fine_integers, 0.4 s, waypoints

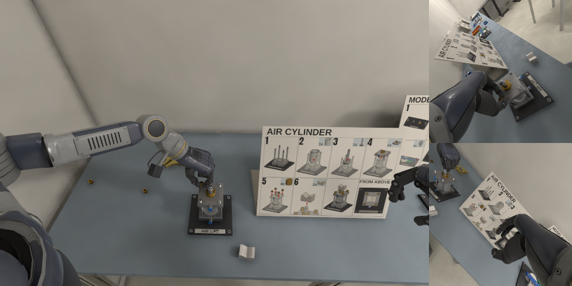R 401 -293 290, 0 0 -100, 87 50 0, 34, tips 15 22 125, 23 71 125, 6 71 125, -10 41 66, -21 39 60. L 449 153 128, 0 0 -100, -20 98 0, 0, tips 15 -36 123, 16 -55 124, 7 -45 63, -10 -43 56, -22 -42 51. Base. Head 15 45. Camera 109 20 668, 68 18 -71, 26 -97 0
40117,-29292,29046,-15708,-27174,27,3424,1504,2196,12461,2335,7106,12536,603,7134,12490,-975,4062,6617,-2145,3892,5977,44928,15255,12819,3157,-31222,61,0,1492,-3643,12349,1637,-5495,12379,652,-4478,6268,-991,-4256,5564,-2187,-4199,5071,0,0,0,2626,7867

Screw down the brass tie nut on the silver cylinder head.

40276,-29276,28994,-15703,-27168,43,3409,1517,2196,12463,2332,7100,12537,600,7137,12487,-978,4067,6549,-2127,3892,5979,45486,15405,12868,3252,-31247,44,428,1603,-3164,12391,1649,-5985,12433,654,-4460,6332,-1019,-4232,5588,-2138,-4172,5091,-4,-3,1,2626,7842
